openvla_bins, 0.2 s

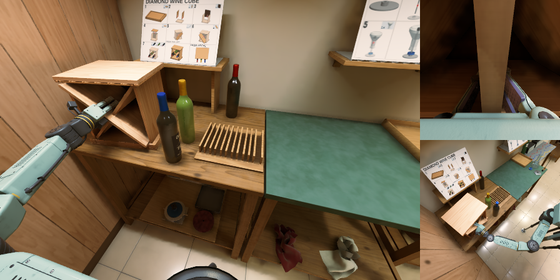R -434 -161 700, 14 -63 77, 70 -49 -52, 12. Base. Camera 508, 0 -78 -63

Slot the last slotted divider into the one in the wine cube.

130 119 139 128 128 128 0 128 128 128
